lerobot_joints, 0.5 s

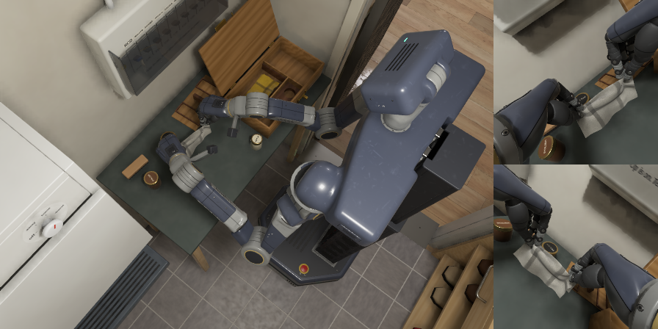R joints -38 31 -5 89 -16 -69 29, 520 129 964, 24 19 -95, 93 25 28, 0, tips 13 40 126, 21 51 126, 4 51 126, -12 47 122, -28 49 109. L joints 66 30 -56 101 49 -67 -13, 531 256 953, 22 -22 -95, -93 24 -27, 0, tips 14 -38 125, 23 -50 126, 4 -50 126, -13 -47 121, -27 -49 109. Torso joints 611. Base. Camera 65 541 2120, 20 -30 -93, -79 -61 3
{"right_j1.pos": -38.2, "right_j2.pos": 30.5, "right_j3.pos": -5.0, "right_j4.pos": 88.9, "right_j5.pos": -16.3, "right_j6.pos": -68.7, "right_j7.pos": 28.9, "right_grip.pos": 0, "right_thumb_x.pos": 13.4, "right_thumb_y.pos": 39.8, "right_thumb_z.pos": 125.8, "right_index_x.pos": 21.3, "right_index_y.pos": 50.7, "right_index_z.pos": 125.7, "right_middle_x.pos": 4.0, "right_middle_y.pos": 51.4, "right_middle_z.pos": 125.7, "right_ring_x.pos": -12.3, "right_ring_y.pos": 47.0, "right_ring_z.pos": 121.9, "right_little_x.pos": -27.7, "right_little_y.pos": 49.1, "right_little_z.pos": 109.4, "left_j1.pos": 66.3, "left_j2.pos": 30.5, "left_j3.pos": -56.1, "left_j4.pos": 101.3, "left_j5.pos": 49.0, "left_j6.pos": -67.0, "left_j7.pos": -12.7, "left_grip.pos": 0, "left_thumb_x.pos": 14.2, "left_thumb_y.pos": -38.2, "left_thumb_z.pos": 125.4, "left_index_x.pos": 22.8, "left_index_y.pos": -49.7, "left_index_z.pos": 125.5, "left_middle_x.pos": 4.1, "left_middle_y.pos": -50.1, "left_middle_z.pos": 126.1, "left_ring_x.pos": -12.7, "left_ring_y.pos": -46.7, "left_ring_z.pos": 121.2, "left_little_x.pos": -27.5, "left_little_y.pos": -49.0, "left_little_z.pos": 109.2, "t1.pos": 610.5, "forward.pos": 0.0, "left.pos": 0.0, "turn_left.pos": 0.0}

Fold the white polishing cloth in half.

{"right_j1.pos": -38.8, "right_j2.pos": 27.6, "right_j3.pos": -5.3, "right_j4.pos": 89.5, "right_j5.pos": -17.4, "right_j6.pos": -66.8, "right_j7.pos": 30.6, "right_grip.pos": 0, "right_thumb_x.pos": 17.7, "right_thumb_y.pos": 65.6, "right_thumb_z.pos": 115.8, "right_index_x.pos": 19.9, "right_index_y.pos": 39.4, "right_index_z.pos": 120.9, "right_middle_x.pos": 4.4, "right_middle_y.pos": 45.4, "right_middle_z.pos": 122.9, "right_ring_x.pos": -12.3, "right_ring_y.pos": 47.2, "right_ring_z.pos": 121.9, "right_little_x.pos": -27.7, "right_little_y.pos": 49.8, "right_little_z.pos": 109.4, "left_j1.pos": 69.5, "left_j2.pos": 25.5, "left_j3.pos": -57.7, "left_j4.pos": 101.2, "left_j5.pos": 47.7, "left_j6.pos": -65.6, "left_j7.pos": -17.3, "left_grip.pos": 0, "left_thumb_x.pos": 16.5, "left_thumb_y.pos": -53.2, "left_thumb_z.pos": 120.6, "left_index_x.pos": 19.9, "left_index_y.pos": -40.7, "left_index_z.pos": 122.4, "left_middle_x.pos": 4.6, "left_middle_y.pos": -45.5, "left_middle_z.pos": 124.0, "left_ring_x.pos": -12.7, "left_ring_y.pos": -46.6, "left_ring_z.pos": 121.2, "left_little_x.pos": -27.1, "left_little_y.pos": -49.4, "left_little_z.pos": 109.1, "t1.pos": 610.4, "forward.pos": -0.1, "left.pos": 0.2, "turn_left.pos": 0.0}
